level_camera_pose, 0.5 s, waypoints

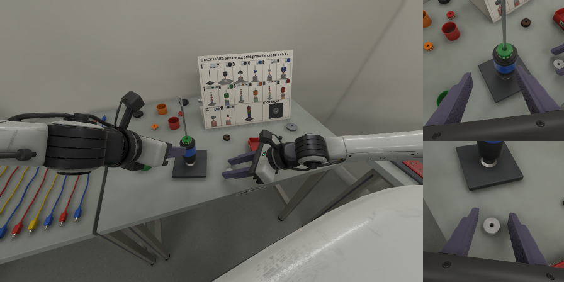R 62 465 322, -64 71 30, 42 0 91, 50. L -122 347 311, 22 73 65, 95 0 -32, 72. Base. Head -25 46. Camera 494, 0 72 70, 100 0 0
R515616330436571530542500591050 L470587328522573565595500468072 B500500500 E500500

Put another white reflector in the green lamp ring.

R516619330436571530542500591050 L451591330512575565598499482072
